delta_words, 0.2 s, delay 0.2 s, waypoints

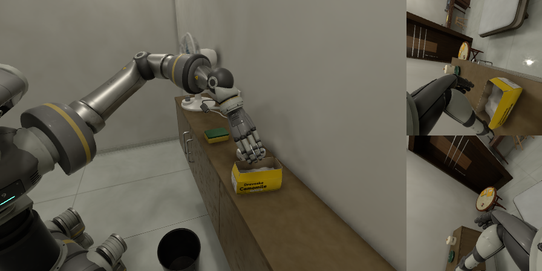R -416 154 -152, 94 2 34, 30 43 -85, 81, tips 13 -10 103, 18 89 104, 3 90 105, -11 90 102, -24 88 86. L 117 322 471, 48 87 12, -1 -14 99, 81, tips 13 10 103, 18 -89 104, 3 -90 105, -11 -90 102, -24 -88 86. Camera 457, -2 51 86, 100 3 0

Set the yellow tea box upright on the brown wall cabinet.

R right 0 L right 14 down 20 near 10 tipnear 8 ccw 8 tipleft 7
